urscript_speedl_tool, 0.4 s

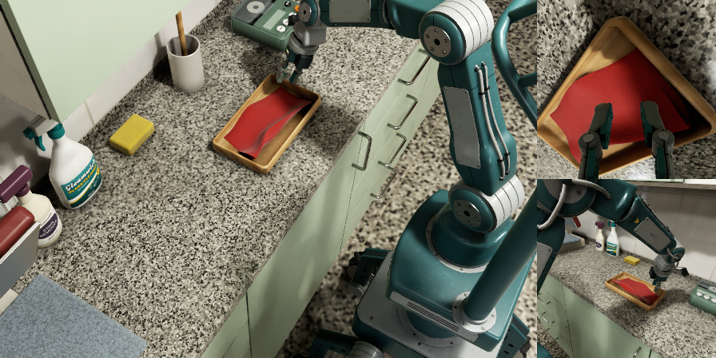R 40 1070 1035, -32 94 -7, 92 33 21, 23. Base. Camera 2045, 0 82 57, 100 0 0

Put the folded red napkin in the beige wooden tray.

speedl(in_tool([0.000, -0.003, -0.046, 0.00, 0.00, 0.00]), a=5)
rq_move(171)
set_base([0.000, 0.000, 0.000])
